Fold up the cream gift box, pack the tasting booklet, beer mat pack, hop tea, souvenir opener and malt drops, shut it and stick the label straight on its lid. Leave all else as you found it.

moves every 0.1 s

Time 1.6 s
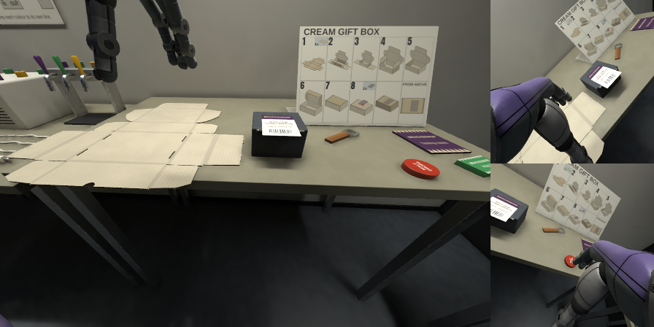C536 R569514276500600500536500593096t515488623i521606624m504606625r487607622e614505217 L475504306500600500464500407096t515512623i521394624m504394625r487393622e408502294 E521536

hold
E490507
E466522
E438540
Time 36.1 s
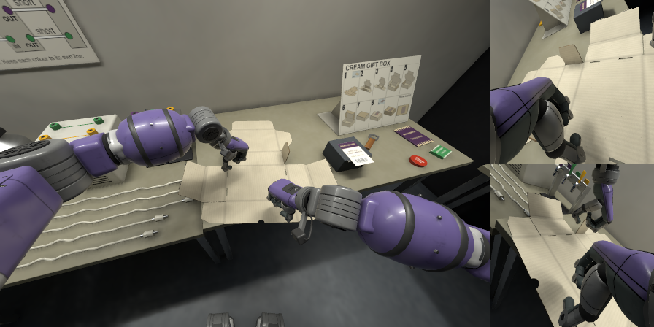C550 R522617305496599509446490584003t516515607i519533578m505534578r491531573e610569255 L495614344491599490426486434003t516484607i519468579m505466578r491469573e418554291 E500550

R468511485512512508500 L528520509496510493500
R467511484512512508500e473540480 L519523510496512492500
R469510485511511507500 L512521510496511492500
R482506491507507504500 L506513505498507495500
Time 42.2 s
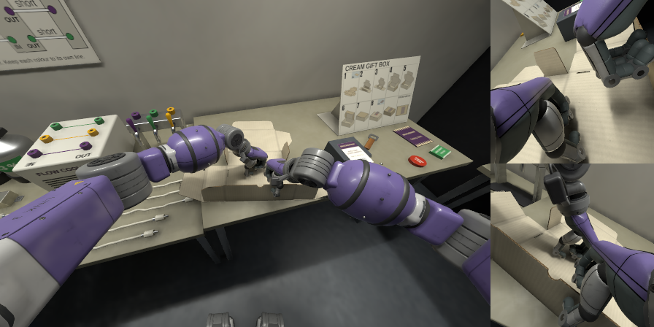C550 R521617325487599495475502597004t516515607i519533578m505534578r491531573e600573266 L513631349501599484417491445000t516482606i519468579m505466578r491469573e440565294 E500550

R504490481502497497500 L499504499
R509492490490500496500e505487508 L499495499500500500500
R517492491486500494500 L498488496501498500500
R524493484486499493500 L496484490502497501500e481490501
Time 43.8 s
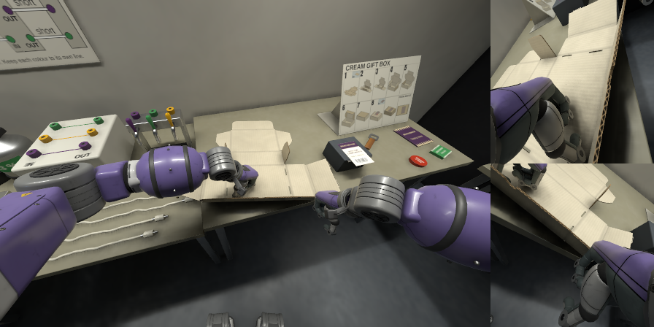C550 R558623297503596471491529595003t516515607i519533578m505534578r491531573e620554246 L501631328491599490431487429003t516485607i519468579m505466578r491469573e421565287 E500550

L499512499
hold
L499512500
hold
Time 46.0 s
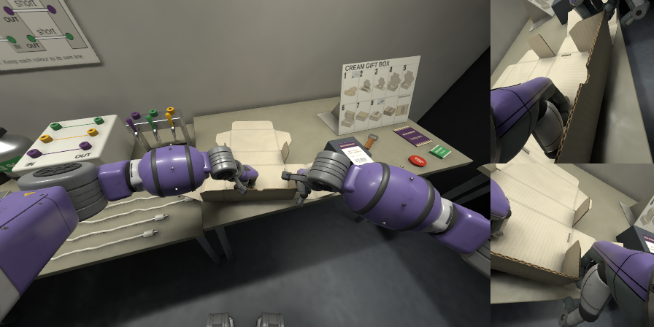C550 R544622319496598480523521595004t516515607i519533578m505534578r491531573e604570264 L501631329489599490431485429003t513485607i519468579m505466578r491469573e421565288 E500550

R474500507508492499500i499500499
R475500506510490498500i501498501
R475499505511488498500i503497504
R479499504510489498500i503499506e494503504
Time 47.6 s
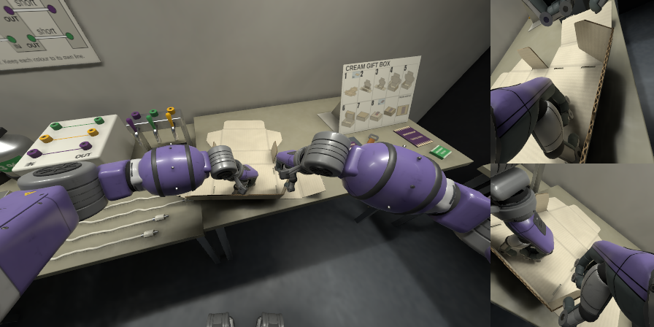C550 R530609324501600493478507597003t516515607i519533578m505534578r491531573e603565269 L501631328489599489430484430002t514483607i519468579m505466578r491469573e422564288 E500550

R502505498i501499500
hold
hold
Ri500499505
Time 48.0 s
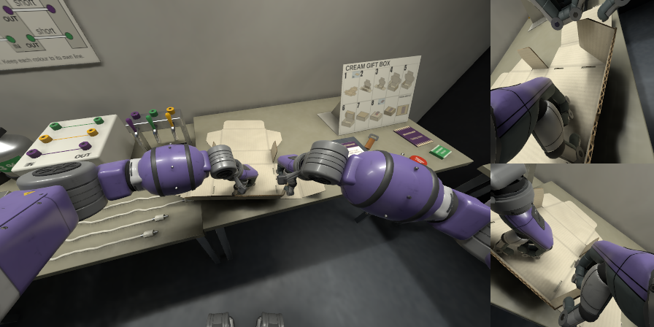C550 R531610323500600494481506598003t516515607i520532578m505534578r491531573e603566268 L501631328489599489430485430002t515484607i519468579m505466578r491469573e421564288 E500550

Ri501500507
Ri501506511
Ri501507511
Ri501507511
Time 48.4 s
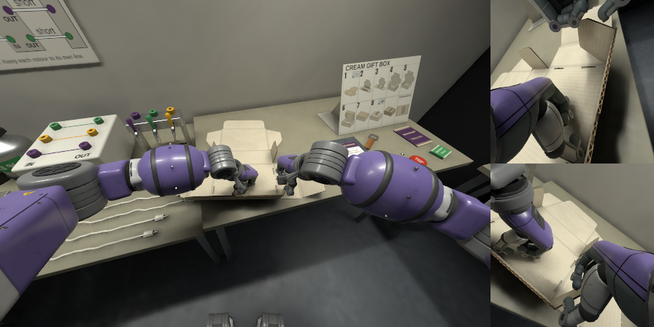C550 R531610323500600494481506598005t516515607i521537590m505534578r491531573e603566268 L501631328489599489430485430002t515484607i519468579m505466578r491469573e421564288 E500550

Ri501509510
Ri500510510
Ri499510509
Ri500509508
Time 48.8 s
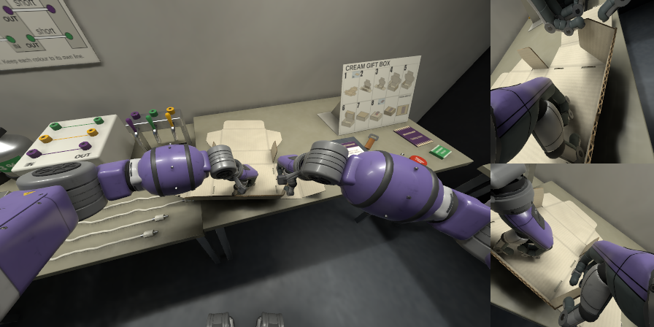C550 R531610323500600494481506598011t516515607i521548603m506534578r491531573e603566268 L501631328489599489430485430002t515484607i519468579m505466578r491469573e421564288 E500550

Ri500507506
Ri500505505
Ri500504505
Ri500503504
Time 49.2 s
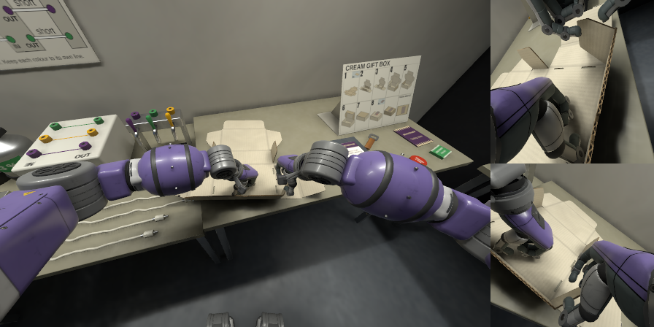C550 R531610323500600494481506598015t516515607i521556612m505534578r491531573e603566268 L501631328489599489430485430002t515484607i519468579m505466578r491469573e421564288 E500550

Ri500503504
Ri500503504
R500501499i500503504
Ri500504504
Ri500504504
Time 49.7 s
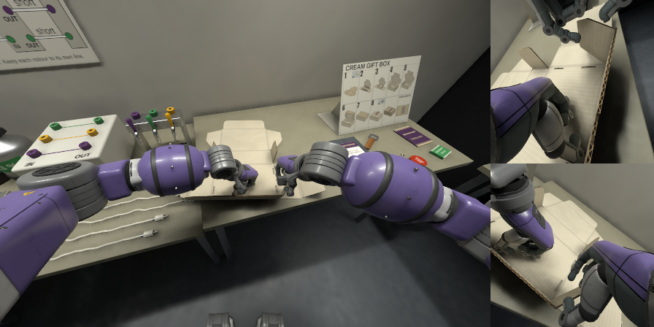C550 R531610323500600494481506598018t516515607i521562619m505534578r491531573e603566268 L501631328489599489430485430002t515484607i519468579m505466578r491469573e421564288 E500550

Ri500505503
Ri500505503
R505492498501501500500i500505503 L496498499
R513477494505502500500i500504503 L487492500
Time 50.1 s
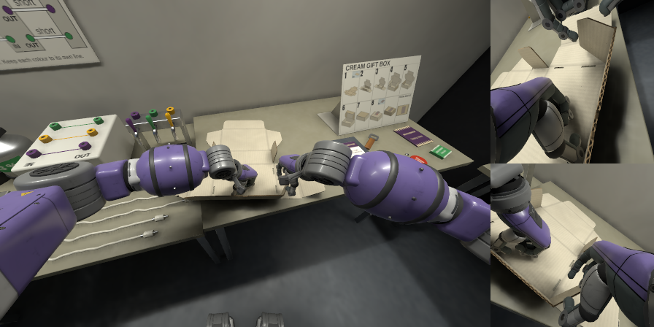C550 R532608322500600495482505598021t516515607i521569623m505534578r491531573e604565268 L499630328489599489430485430002t516484607i519468579m505466578r491469573e421564287 E500550

R523475489509504501500i500504502 L478490502501500499500
R533489484513506502500i500504502 L472495502
R530509485511505501500 L477502502500500499500
R515527493505503500500 L489508501
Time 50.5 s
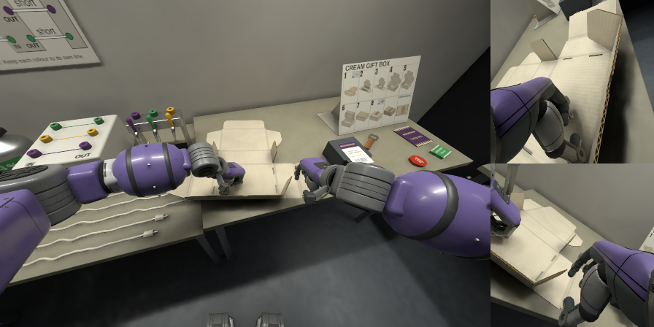C550 R544606317499599511489489599024t516515607i521574625m505534578r491531573e615559255 L489629329490599490430486430002t516484607i519468579m505466578r491469573e412562284 E500550

R502535499501501500500e499509493 L497512501
R496531500 L500514501
R492522499 L500513500
R487513499 L499515499
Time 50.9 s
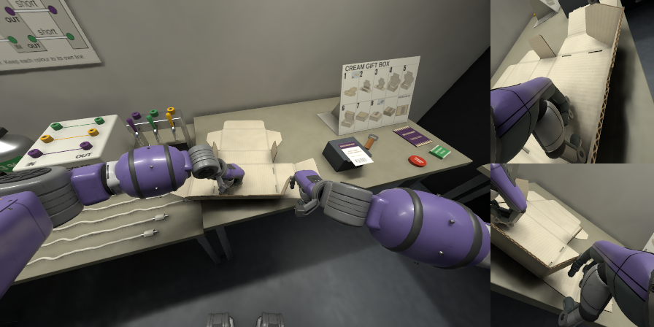C550 R542618317499599512490488599024t516515607i521574626m505534578r491531573e613565254 L490631330490599490430486430003t516485607i519468579m505466578r491469573e413563284 E500550

R483505501 L499515500
R479501503500500500500 L499515500
R476500504
R476500503i501500499
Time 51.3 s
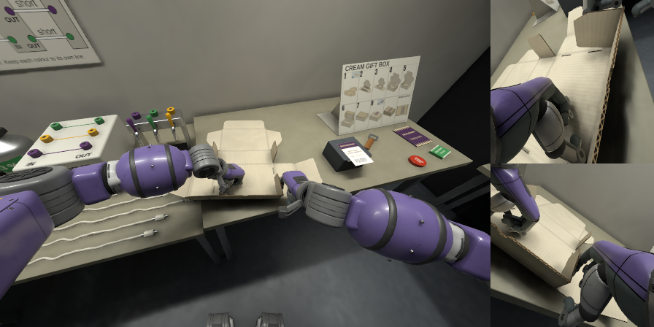C550 R532618318499599512490488599024t516515607i521573625m505534578r491531573e607571258 L490631330489599490430485430003t516485607i519468579m505466578r491469573e413563284 E500550

R477499504
R477499505i501502500
R479499506e483508515
R482498506i500502501
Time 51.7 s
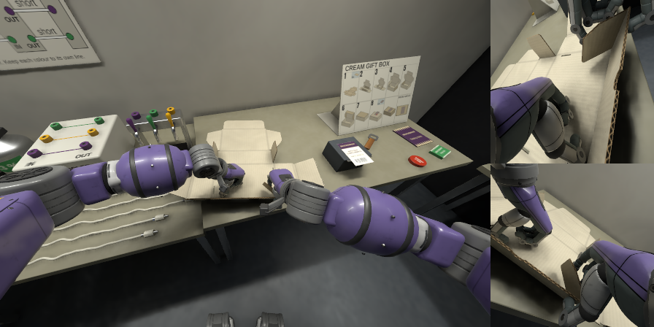C550 R523617319499599512490488599024t516515607i522575625m505534578r491531573e599576264 L490631330489599490430485430003t516485607i519468579m505466578r491469573e413563285 E500550

R486499506i500500501
R489502505m501499501
R494503504
R497502503i500499499
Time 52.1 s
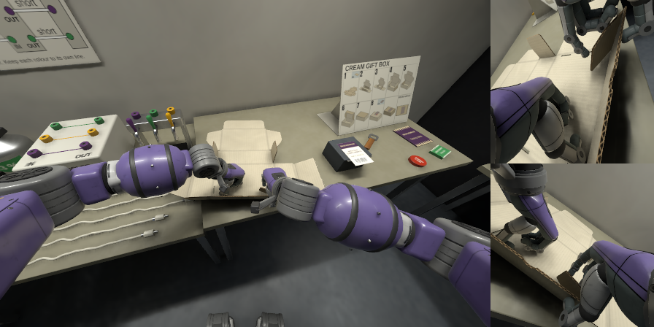C550 R519617320499599512490488599024t516515607i522575626m506533578r491531573e595578267 L490631330489599490430485430003t516485607i519468579m505466578r491469573e413563285 E500550

hold
hold
Rm499501500
Ri500492501
Ri500483496m498502499
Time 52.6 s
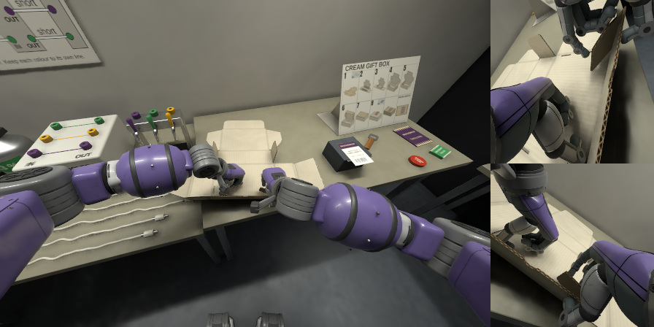C550 R519617320499599512490488599023t516515607i522572625m506534578r491531573e594578267 L490631330489599490430485430003t516485607i519468579m505466578r491469573e413563285 E500550

Ri500483496
Ri500483494m499500499
Ri499484493m501499500
Ri498485492
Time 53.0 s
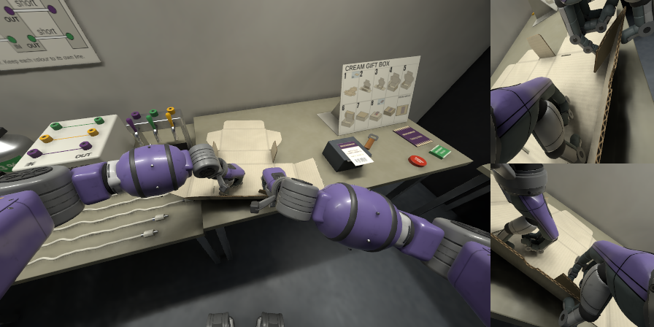C550 R519617320499599512490488599012t516515607i522550619m504535577r491531573e594578267 L490631330489599490430485430003t516485607i519468579m505466578r491469573e413563285 E500550

Ri498486491
Ri498487490
Ri499490492
hold
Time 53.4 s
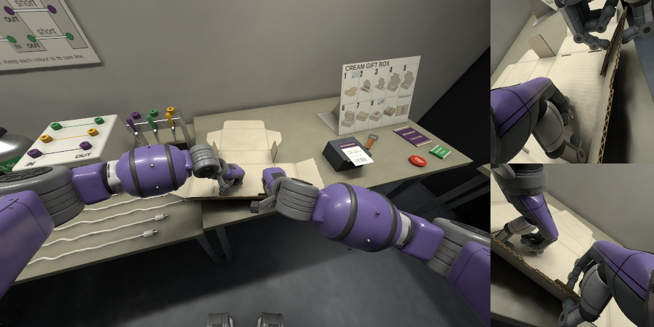C550 R519617320499599512490488599008t516514607i520539613m505534578r491531573e594578267 L490631330489599490430485430003t516485607i519468579m505466578r491469573e413563284 E500550

hold
Ri500496497 L499512500
Rt500501500i500501500 L499510500
Rt500499501 L499509500
R500500501t499498503i500502501
R501497498t499497503i500502501
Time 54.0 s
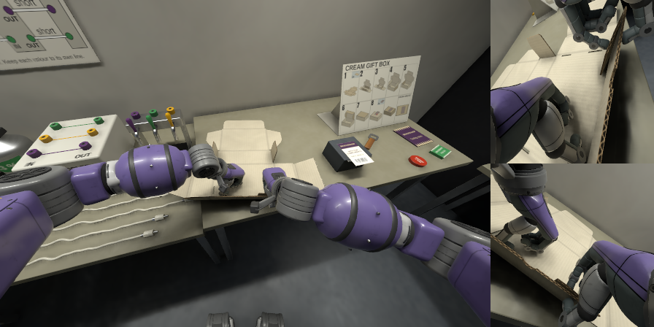C550 R519617320499599512490488599009t516513609i520541613m505534578r491531573e594578266 L489631330490599490430485430003t516485607i519468579m505466578r491469573e413563284 E500550

R501493495t499497504i501503501m500501500
R499484493t499494509i501520499m501504499r500503498
R498477494499499500500t500490513i500535495m501505500r500505497 L500507500
R496481504497494499500t503490510i496540490m500505500r499507495 L500496501e497495501
